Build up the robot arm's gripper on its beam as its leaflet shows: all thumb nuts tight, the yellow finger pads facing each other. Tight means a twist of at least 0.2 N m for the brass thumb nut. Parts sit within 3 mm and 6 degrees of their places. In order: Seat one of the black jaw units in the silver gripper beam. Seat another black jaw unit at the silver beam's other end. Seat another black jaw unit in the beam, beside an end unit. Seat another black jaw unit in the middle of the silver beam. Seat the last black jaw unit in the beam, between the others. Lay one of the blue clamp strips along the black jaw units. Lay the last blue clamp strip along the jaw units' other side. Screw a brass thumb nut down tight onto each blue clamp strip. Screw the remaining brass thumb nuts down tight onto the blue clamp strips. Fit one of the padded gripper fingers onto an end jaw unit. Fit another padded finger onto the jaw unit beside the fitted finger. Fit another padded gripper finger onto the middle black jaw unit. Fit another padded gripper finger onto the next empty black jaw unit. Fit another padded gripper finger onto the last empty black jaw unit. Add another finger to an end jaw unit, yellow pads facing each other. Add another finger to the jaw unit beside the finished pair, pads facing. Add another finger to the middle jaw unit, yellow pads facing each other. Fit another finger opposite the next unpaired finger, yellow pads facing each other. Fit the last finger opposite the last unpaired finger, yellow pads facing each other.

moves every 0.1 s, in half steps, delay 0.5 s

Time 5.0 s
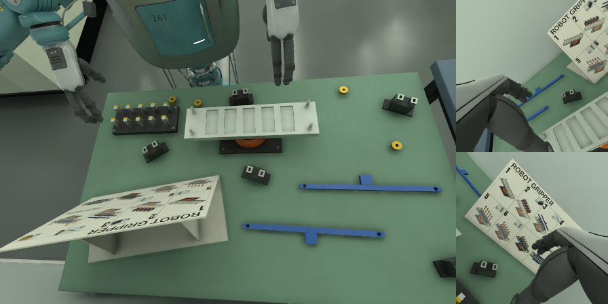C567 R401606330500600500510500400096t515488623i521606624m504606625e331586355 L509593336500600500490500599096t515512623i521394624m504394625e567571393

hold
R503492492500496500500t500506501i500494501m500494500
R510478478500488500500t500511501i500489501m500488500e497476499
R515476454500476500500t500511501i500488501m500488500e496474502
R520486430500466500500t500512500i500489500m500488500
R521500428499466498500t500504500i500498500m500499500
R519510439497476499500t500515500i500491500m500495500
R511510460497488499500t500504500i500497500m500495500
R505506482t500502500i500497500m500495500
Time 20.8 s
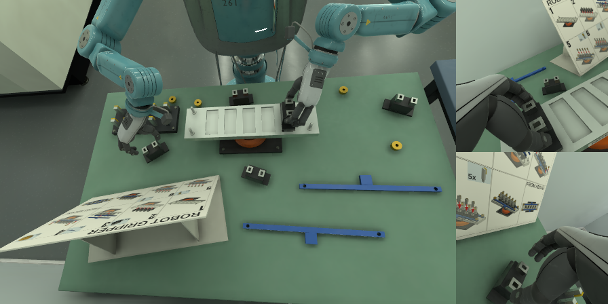C567 R413649317500600500415500448063t515508625i521586625m504586625e385614382 L520637330463593501502500600048t515485625i521423625m504422625e606611380

R500516500t500504500i500495500m500495500 L500506500
Rt500504500i500495500m500495500 L500506500
Rt500504500i500495500m500499500
Ri500498500m500499500
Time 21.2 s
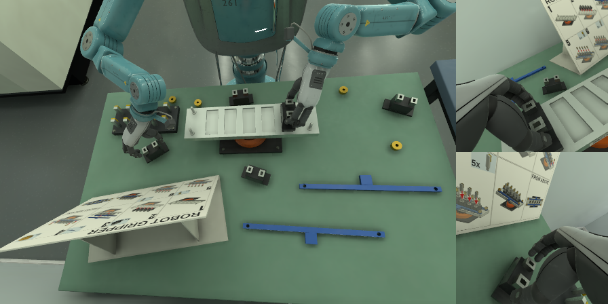C567 R413656317500600500415500448062t515508625i521585625m504585625e385617383 L521637330465594501503500600048t515485625i521423625m504422625e605611380

Rt501515498i500492499m500496499
Rt502524495i500485497m500492498
R500494500t502526495i499484497m500491498
R499484498t502527494i499482497m500489498
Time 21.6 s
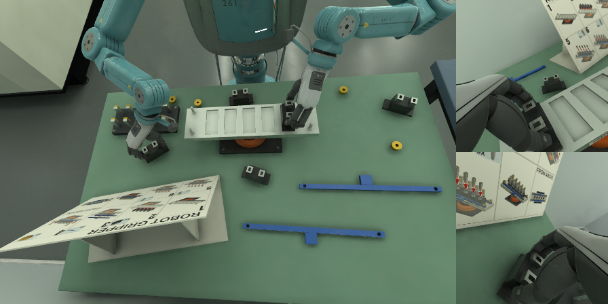C567 R413660317500600500415500448052t515513625i521580626m504580626e385618384 L520639330465594501503500600048t515485625i521423625m504422625e605611380

R499472498
R503462501
R512456503500496500500t501527494
R527454508500490500500
R548446509500476500500
R565436513500460500500e503474481
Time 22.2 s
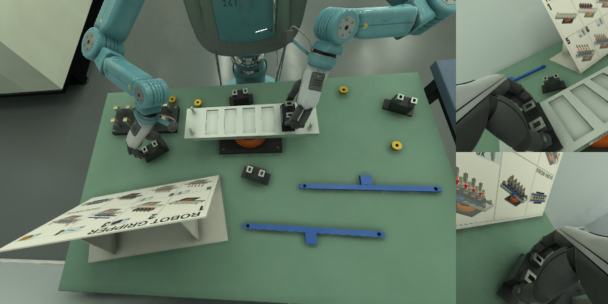C567 R413659317500600500415500448048t516515624i521578625m504579625e385617384 L520639330465594501503500600048t515485625i521423625m504422625e605612380

R579426515500446500500e496446476
R589420520500440500500e493424470
R597424523500436500500e501424467
R601436526502436499500e508432468
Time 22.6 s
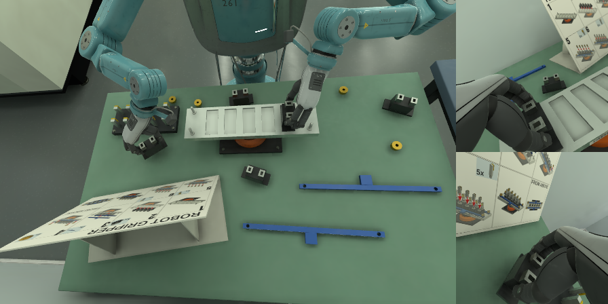C567 R416650317500600500416500445048t515515624i521578625m504578625e385615382 L520639330465594501503500600048t515485625i521423625m504422625e605612380

R602462527502440499500e518458472
R599488531502444499500e524482476
R591518532502452499500e529510481
R578538529502462499500e528524485
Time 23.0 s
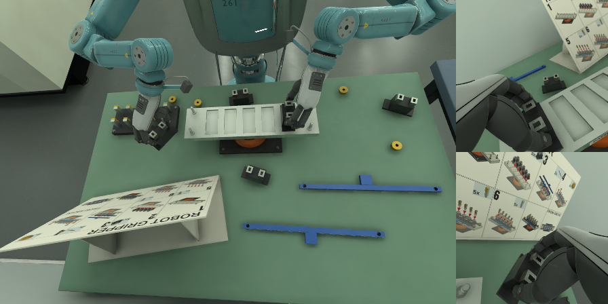C567 R431636320500600499440499420048t515515624i521578625m504578625e385605377 L520639330465594501503500600048t515485625i521423625m504422625e605611380

R555546522499478498500
R532540514499490498500
R515524509
R505508502
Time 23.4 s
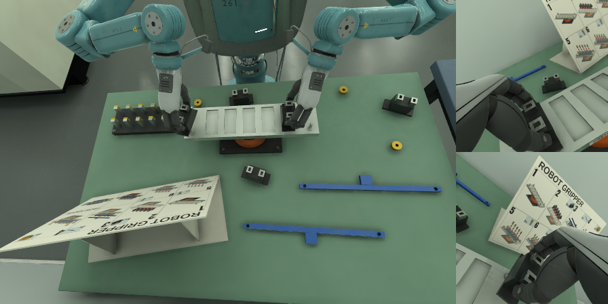C567 R452627326499600500479500402048t515515624i521578625m504578625e389596371 L521639330465594501503500600048t515485625i521423625m504422625e605611380

hold
hold
hold
hold
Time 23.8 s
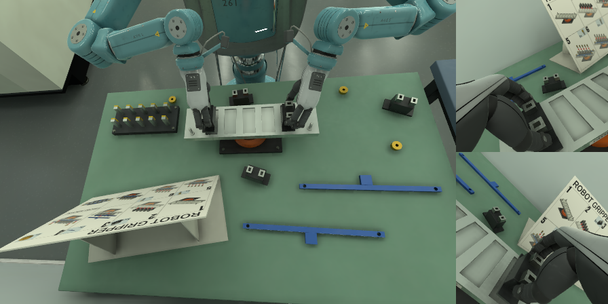C567 R464636331500600500498500400048t515515624i521578625m504578625e393601369 L521639330465594501503500600048t515485625i521423625m504422625e605611380

R498500501 L500502500t501479496i500513498m500508498
Lt500493499i500504499m500503499
R499502498 L500502500t500501500i500499500m500499500
R499504498 Lt500501500i500499500
R500504500 L500496500t500501500i500498500m500498500
R500504500 L501490502t500501500i500498500m500497500
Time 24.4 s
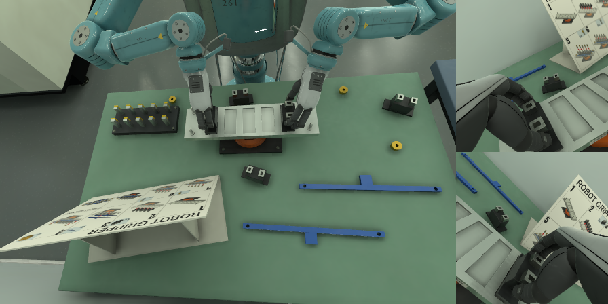C567 R465637331500600500498500400048t515515624i521578625m504578625e394602369 L521639330465594501503500600048t515486625i521423625m504422625e605611380

R500506500 L501478502t500505500i500495500m500494500
R500506500 L503464501t500505500i500494500m500494500
L506446499499504498500t500503500m500496500
L515434500499512498500i500498500
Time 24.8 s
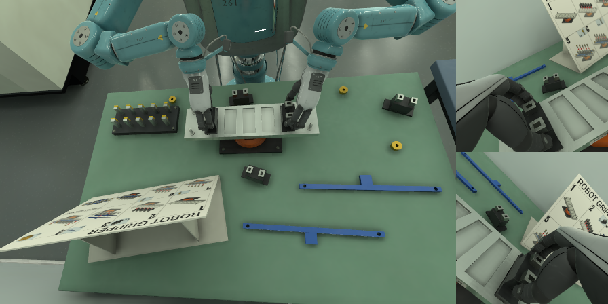C567 R465638331500600500498500400048t515515624i521578625m504578625e394602369 L521639330465593501503500600052t515488625i521421625m504421625e605612380

L534442503498524496500
L555460506498536495500
L581486510496554491500
L602506514495568489500
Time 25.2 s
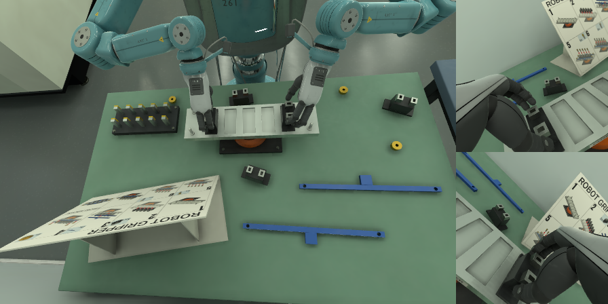C567 R465639331500600500498500400048t515515624i521578625m504578625e394603369 L521634330465594501503500600062t515492625i521415625m504415625e605610379

L613522518493576488500
L614530522489578490500
L616534525487582490500
L618534529487584490500
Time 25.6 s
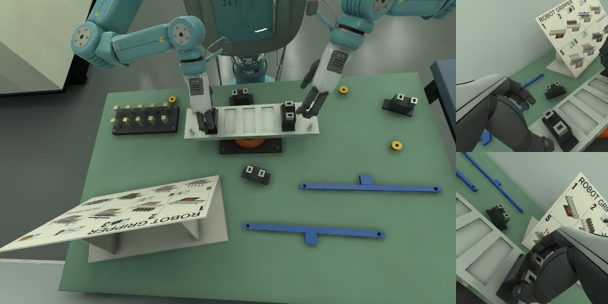C567 R465639331500600500498500400048t515515624i521578625m504578625e393603369 L530623331469595507523501597063t515493625i521414625m504414625e611603382

L621536532488586492500
L624538533488588492500
L627542529486588493500
L625544526484590494500e494506487
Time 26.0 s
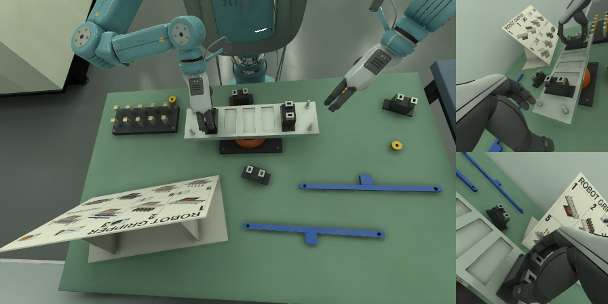C567 R465639331500600500498500400048t515515624i521578625m504578625e393603369 L553628335483598514570503571063t515493625i521414625m504414625e622596399

L615546519488582497500
L604546513490570498500
L582546508494550496500
L563540503497528497500
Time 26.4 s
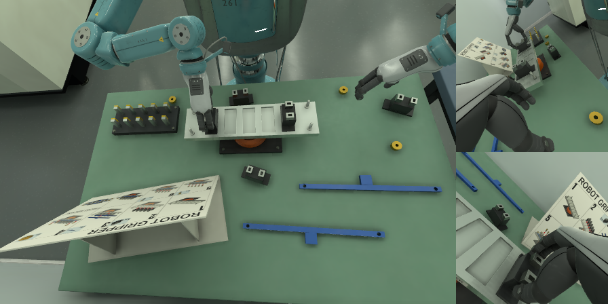C567 R465639331500600500498500400048t515515624i521578625m504578625e393603369 L579636342495599510598503518063t515493625i521414625m504414625e625595405

L535526500498514496500
Rt500527494 L513512501
hold
hold
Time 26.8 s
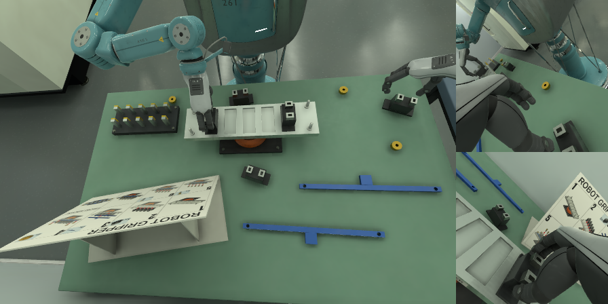C567 R465639331500600500498500400048t515515624i521578625m504578625e393603369 L603645345498600501594502466063t515493625i521414625m504414625e624597402

hold
hold
hold
L499500498
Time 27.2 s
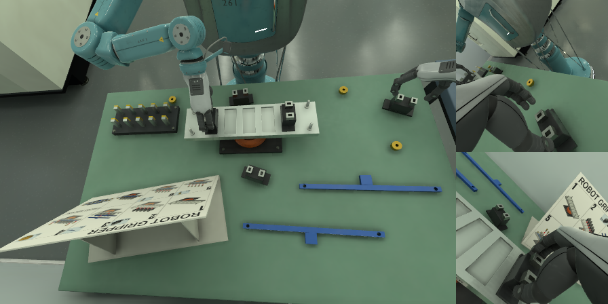C567 R465639331500600500498500400048t515515624i521578625m504579626e393603369 L609649345500600499590500457063t515493625i521414625m504414625e622599400

L498500496
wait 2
R501502502498498501500t501524495i500484497m501490498 L501522502
R501504502t500511499i500493499m500496499 L501544502t500497500i500503500m500503500
Rt500499500i500501500m499500500 L501552502t500495500i500505500m500505500
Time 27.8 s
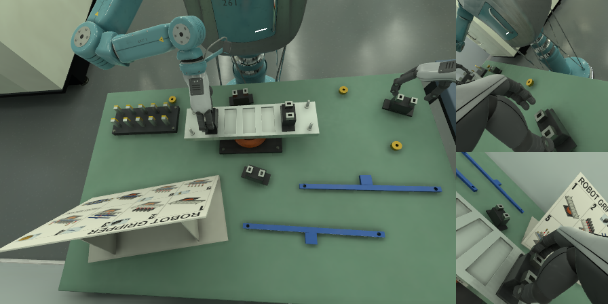C567 R465639331500600500498500400048t514515624i521578625m504579626e394603369 L609649345500600500590500457063t515493625i521414625m504414625e622599400

Rm500501500 L500546500i500505500m500505500
R500496500t500499500i500502500m500502500 L501528502t500496500i500505500m500505500
R500490500t500498500i500502500m500502500 L501510502t500496500i500505500m500505500
R500478500t500497500i500503500m500504500 Lt500496500i500501500m500505500
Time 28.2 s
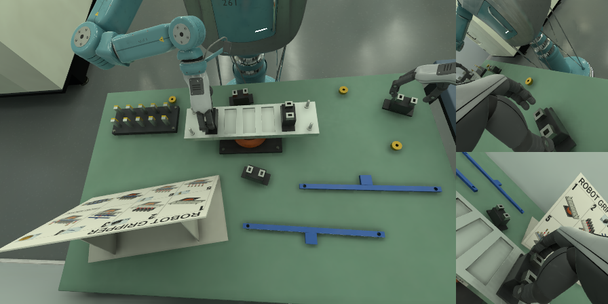C567 R465639331500600499499499400049t515515624i521578625m504579626e394603369 L609652345500600500590500457063t515493625i521414625m504414625e622599399

R502464499t500494500i500506500m500505500 Li500502500m500501500
R506450493501494502500t500495500i500504500 Lt501486498i500508499m500504499
R516444486501484502500t500498500 Lt502476496i500515498m500507498
R531458471500468500500 L500494500t502474495i500516497m500509498
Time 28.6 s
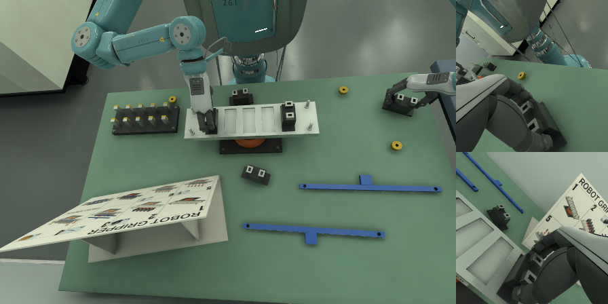C567 R465639331500600499499499400053t515513625i521581625m504581626e393603370 L609660345500600500590500457052t515488625i521420625m504420625e621603399

R547480453500452500500 L500486500t502473494i499519496m501511497
R563510431502434499500e522496486 L499472498
R573532413500420500500e535504480 L497462499
R572552405499412498500 L485458500500496500500i500518497
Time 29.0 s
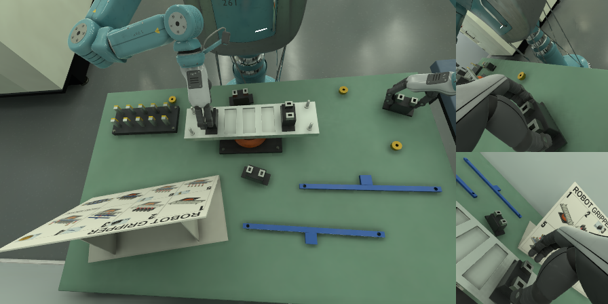C567 R466631330499600499502499400063t515507625i521586625m504586626e394600368 L609660345500600500590500457049t515486624i521422625m504421626e621602399

R568562407499410498500e569506472 L470458500501494502500
R557564416499420498500e578504474 L445454500501482502500
R548560426497434497500e593510474 L426450500500470500500
R539558444497452497500 L406448500500456500500
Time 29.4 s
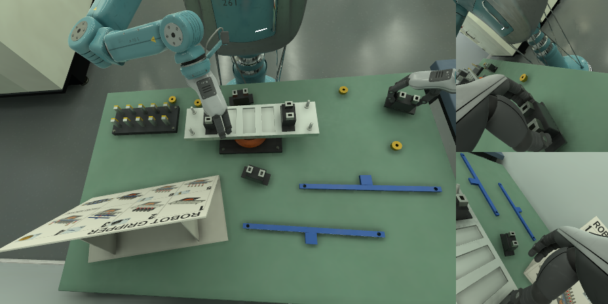C567 R477629319499600501540501408063t515508625i521586625m504586626e398597365 L609656345500600500590500457048t515485624i521422625m504422625e621602399

R532550458497470499500 L392444497501442502500e516468532
R520534476498484501500 L383444497501434502500
L380444496499432503500
L377450493499430503500
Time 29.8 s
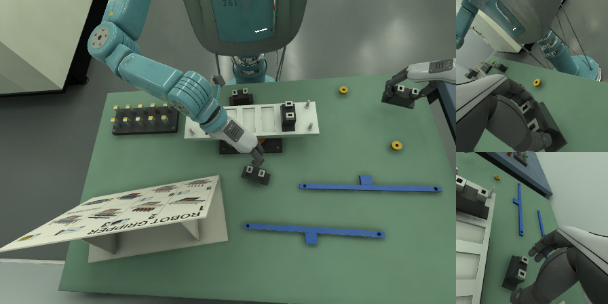C567 R490641301499600501584501446063t515508625i521586625m504586626e412598359 L601647345500600500594500465048t515485624i522422625m505422625e623599401

L375452489499430503500
L374456488499432503500
L374462486499432503500
L372466482499430503500
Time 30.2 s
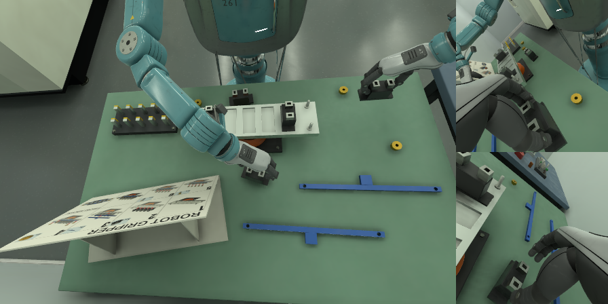C567 R496649294500600500593500464063t515508625i521586625m504586626e429600357 L582637344501600500600499500048t515485624i522422625m505422625e626593407

L371468476496428502500
L372476471496426502500e391518362
L373484469499426503500
L385500468498430501500
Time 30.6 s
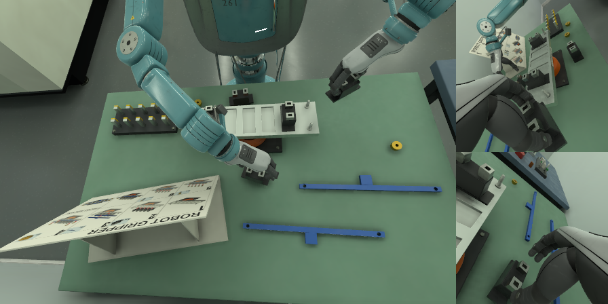C567 R496649294499600500593500464063t515508625i521586625m504586626e429600357 L553627342501600501585498552048t515485624i522422625m505422625e625594403

L402518471498438501500e366502419
L427540478498450501500e407500452
L451560482500464500500e437510475
L475566487500478500500e466522493
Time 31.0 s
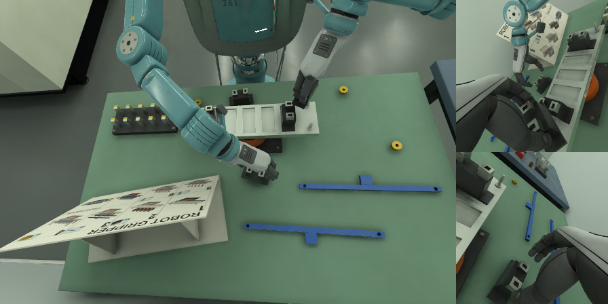C567 R496649294499600500593500464063t515508625i521586625m504586626e429600357 L527622337501600501548499587048t515485624i522422625m505422625e608600378

L489556494500488500500
L497534499
hold
hold
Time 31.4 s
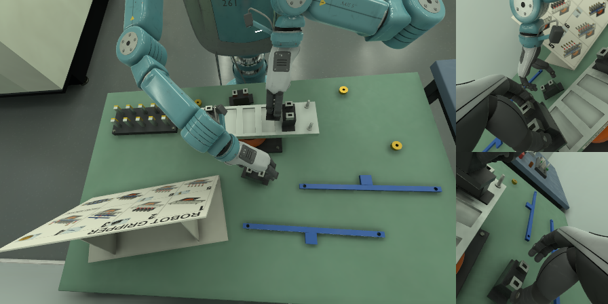C567 R495649294499600500593500464063t515508625i521586625m504586626e429600357 L508627331500600500510500600048t515485624i522422625m505422625e583600360

L500500500
hold
hold
L502502499
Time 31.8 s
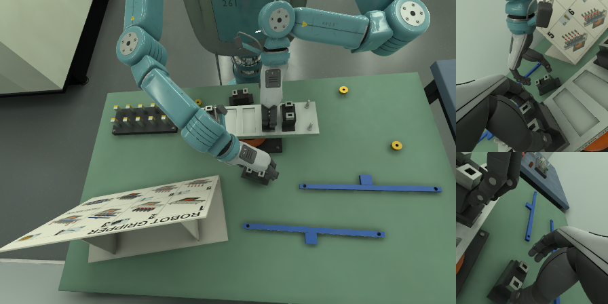C567 R496649294499600500593500464063t515508625i521586625m504586626e429601357 L506637330500600500502500600048t515485624i522422625m505422625e578605360

L502504499
L502506499
L500506500
L500506500
L500506500
hold
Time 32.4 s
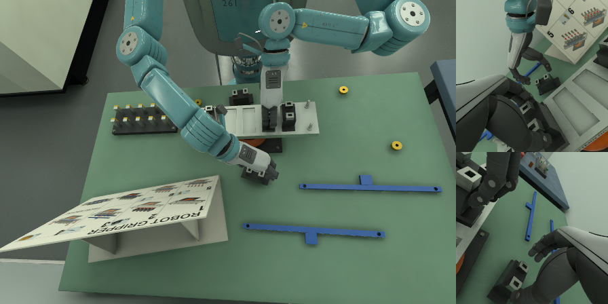C567 R496649294499600500593500464063t515508625i521586625m504586626e429600357 L506637330500600500502500600048t515485624i522422625m505422625e578605360

hold
hold
R500522500 L500500500t502475495i499516497m500509498
R500544500t501502500i500498500m500497500 L500502500t501489499i499507499m500504499
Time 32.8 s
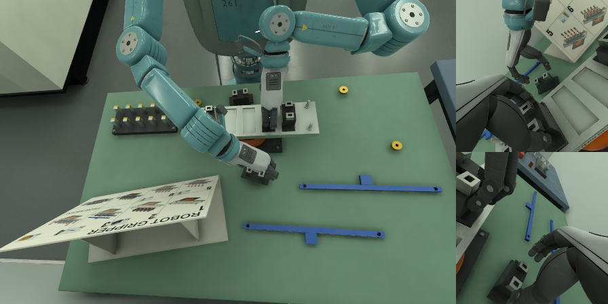C567 R496649294499600500593500464063t515508625i521586625m504586626e429600357 L506639330500600500502500600048t515485624i522423625m505422625e579606360

R500552500t501504500i500495500m500495500 Lt500501500i500499500m500499500
R500544500t500504500m500495500 Lt500501500
R500528500t500504500i500495500m500495500 L500496500t500501500i500498500m500498500
Rt500504500i500495500m500494500 L500490500t500501500i500498500m500498500
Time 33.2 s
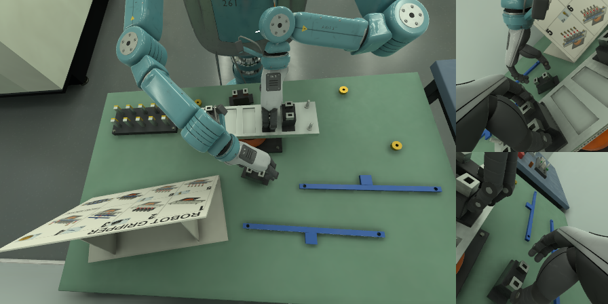C567 R496650294500600500593500464063t515508625i521586625m504586626e429601357 L506639330500600500502500600048t515485624i522423625m505422625e579606360

Rt500504500i500495500m500500499 L500478500t500503500i500496500m500496500
Ri500498500m500498500 L500464500t500506500i500494500m500494500
Rt501514498i500492499m500495499 L510442498501504502500t500504500m500496500
Rt501523496i500486497m500491498 L525424493500510500500e529442496
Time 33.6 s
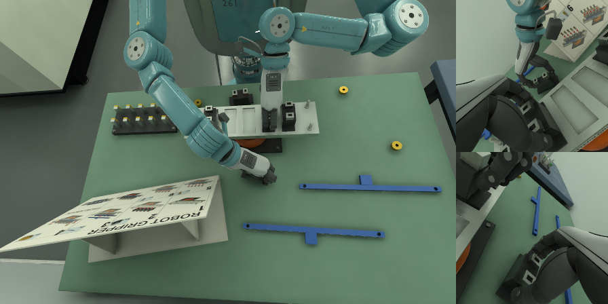C567 R496659294500600500593500464055t515511625i521581625m504581626e431605358 L506640330500600500502500600052t516488625i522421625m505420625e579606360

R500494500t502526495i500483497m500491498 L556416484500518500500e564426511
R500484500t502527494i499481496m501489497 L585418480500524500500e593436533
R503470501 L607428486500526500500
R501460502 L611442495500526500500t500499500
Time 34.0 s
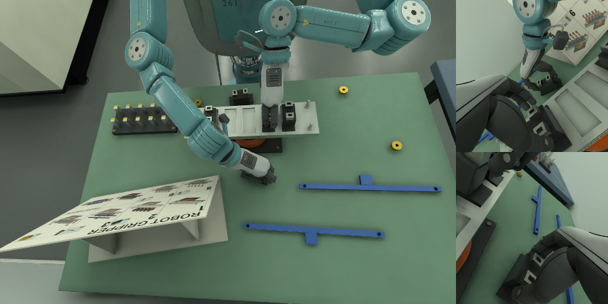C567 R496660294500600500593500464051t515513625i521579626m504579626e432606358 L506634330500600500502500600061t516492625i522416625m505415625e578604360

R500450509502508499500 L591456497500520500500
R500444520502520499500 L565468498500512500500
R497438534500540500500e435470502 L532482499
R497432547500556500500 L511494500
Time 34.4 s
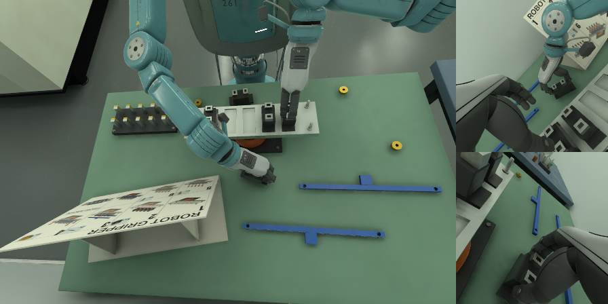C567 R495658294499600500593500464048t515515624i521578625m504578625e431605358 L520617327500600500516500599063t516493625i522414625m505415625e590592362

R497434567502570499500e444480507
R497436578501578497500e464490507
R495446588501584497500
R494458595499584498500
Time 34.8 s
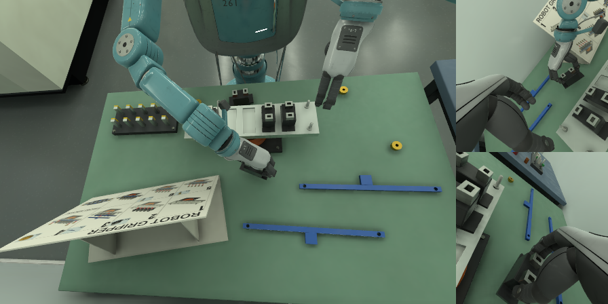C567 R495648297499600500589501455048t516515624i521578625m504578625e426602357 L537608326499600500528501596062t515492625i522414625m505415625e607588374

R495486592502578499500e525488491
R497508578503568501500e537498490
R496526556503550501500e534512494
R500534535501530502500e523520498
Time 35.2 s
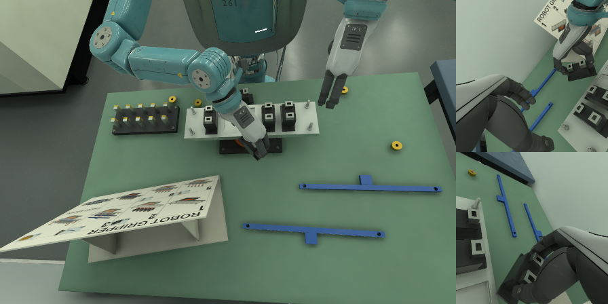C567 R494634310500600500556500417048t516515624i521578625m504578625e414597358 L537608326499600500528500596062t515492625i522414625m505415625e608588375

R501528517
R501512506503504501500
hold
hold
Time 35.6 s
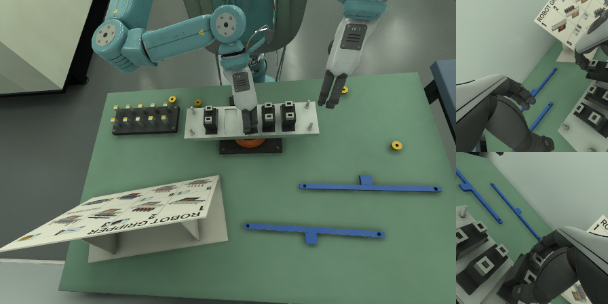C567 R493632328501600499507499400048t516515624i521578625m504578625e417595357 L537608326499600500528500596062t515492625i522414625m505415625e607588375

R499500498501498502500
R499502498
R499502498
R500504500
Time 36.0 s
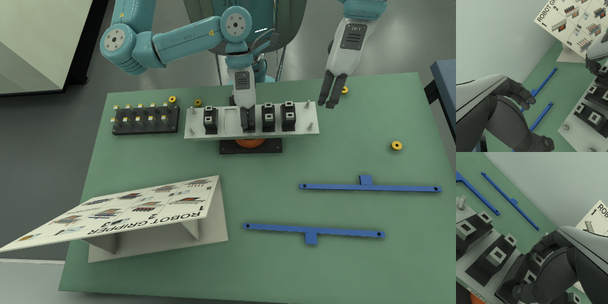C567 R493637331500600500498500400048t516515624i521578625m504578625e420598357 L537608326500600500528500596062t515492625i522414625m505415625e607588375

R500504500
R500506500
R500506500
R500506500
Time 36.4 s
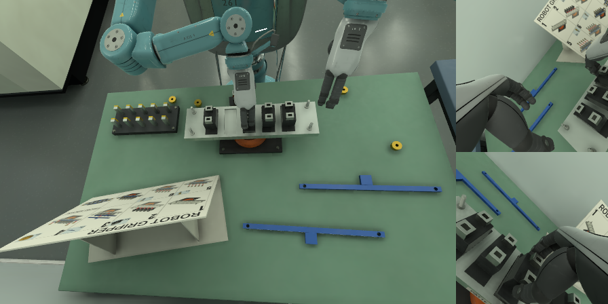C567 R493637331500600500498500400048t516515624i521578625m504578625e420598357 L537608326500600500528500596062t515492625i522414625m505415625e607588375

hold
hold
hold
R498502501t500514498i500491499m500495499
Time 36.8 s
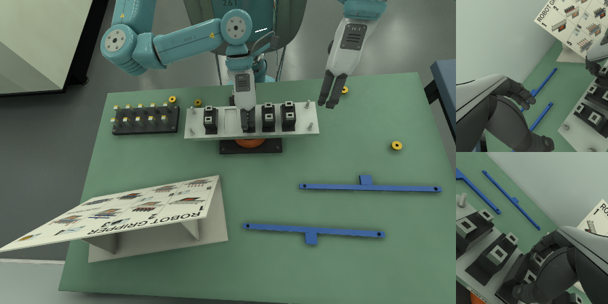C567 R493639330499600500498500400048t516515624i521578625m504578625e420599358 L537608326500600500528500596062t515492625i522414625m505415625e607588375

Rt499500500i500499500m500499500
R500502500t500499500i500501500m500501500
Rt500499500i500502500m500502500
R501496502t500499500i500502500m500502500
R500490500t500498500i500503500m500503500
R500478500t500494500i500506500m500506500
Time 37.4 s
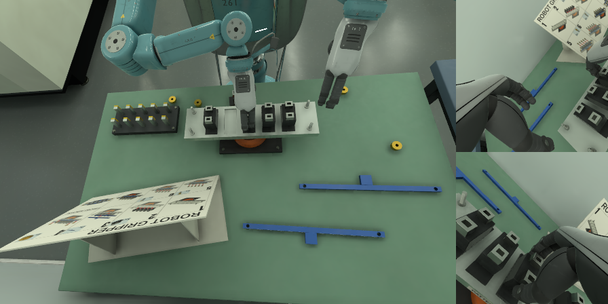C567 R493639330500600500498500400048t515515624i521578625m504578625e420600358 L537608326500600500528500596062t515492625i522414625m505415625e607588375

R500464500500498500500t500496500i500505500m500505500
R499448503500488500500
R495438509500474500500
R489448520500458500500e460468504
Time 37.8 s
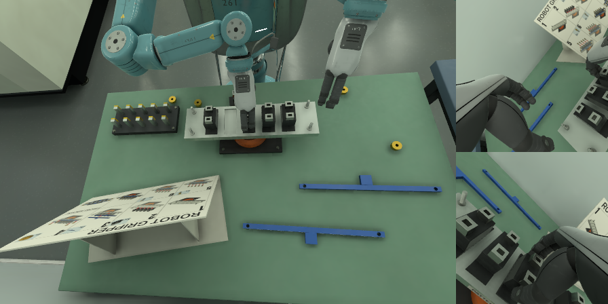C567 R493639331500600500498500400054t515512624i521580625m504580625e420600358 L537608326500600500528500596062t515492625i522414625m505415625e607588375

R487466534500444500500e442480512
R486494552500430500500e429500523
R486516567500418500500
R489532575502412499500
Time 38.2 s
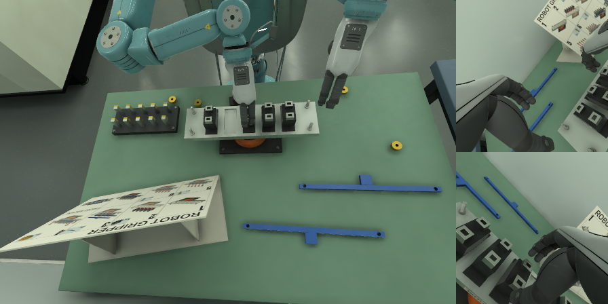C567 R492631331500600500504500400063t515508625i521586625m504586625e420596357 L537608326499600500528500596062t515492625i522414625m505415625e607588375

R494542575502410499500
R494552570502410499500
R494558566502410499500
R493562553502414499500
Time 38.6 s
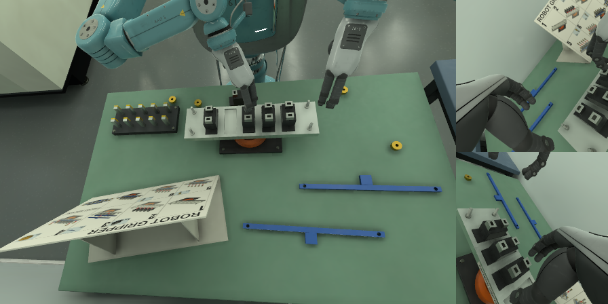C567 R490626339499600499546500411063t515508625i521586625m504586625e409592359 L537608326499600500528500596062t515492625i522414625m505415625e607588375

R492564541502424499500
R491560528502446499500
R493548518500466500500
R495530509500484500500
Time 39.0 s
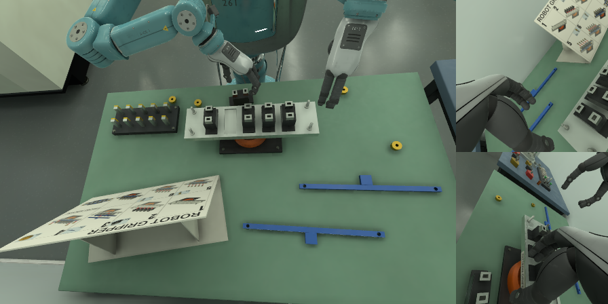C567 R488635354499600499590500457063t515508625i521586625m504586625e395598367 L537608326499600500528500596062t515492625i522414625m505415625e607588375

hold
hold
hold
hold
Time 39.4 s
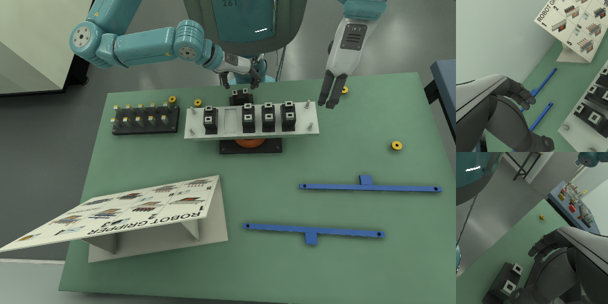C567 R486647362500600500600500503063t515508625i521586625m504586625e392604371 L537608326500600500528500596062t515492625i522414625m505415625e607588375

hold
R499500498
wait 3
R498522501
R497542499t500503500i500497500m500497500e501514506
R500552500t500505500i500495500m500495500e502518505
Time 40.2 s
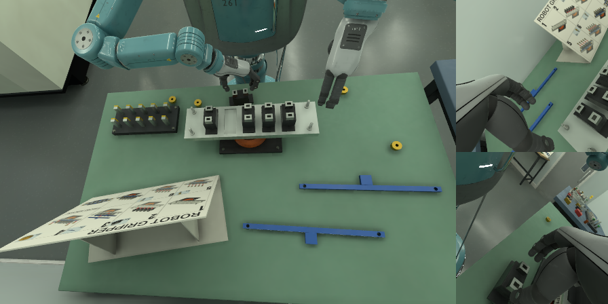C567 R486649363500600500600500507063t515508625i521586625m504586625e392606372 L537608326500600500528500596062t515492625i522414625m505415625e607588375

R502544499500498500500t500505500i500495500m500495500
R500528500t500505500i500495500m500495500
Rt500504500i500495500m500495500
Rt500504500i500501500m500498500
Rt500505500i500497500
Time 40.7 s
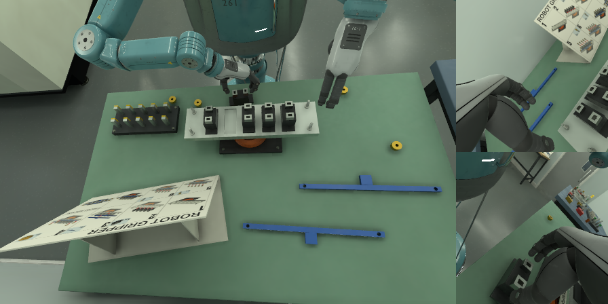C567 R486654363500600500600500507062t515508625i521585625m504585625e391607372 L537608326500600500528500596062t515492625i522414625m505415625e607588375

Rt501515498i500491499m500496499
Rt501524495i500484497m500492498
R500494500t502526495i499483497m500491498
R500486500t502527494i499481497m500489498
